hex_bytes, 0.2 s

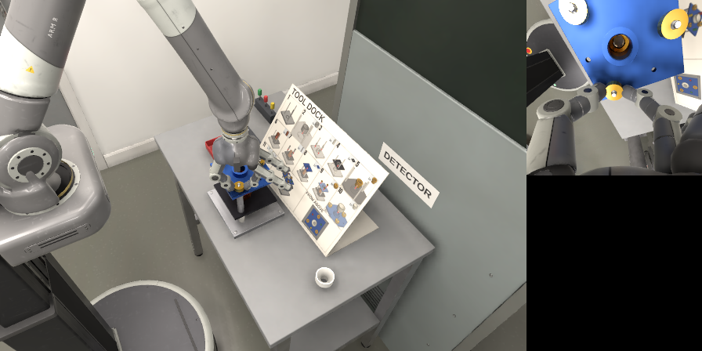R -69 794 668, 0 100 0, 100 0 7, 20, tips 0 -23 175, 30 126 155, 0 20 177, -30 126 156. Base. Camera 1792, 0 75 66, 100 1 0

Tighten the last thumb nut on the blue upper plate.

7FD8007F87EB7F2D5BF81800800800800800800800800800800800800800800800
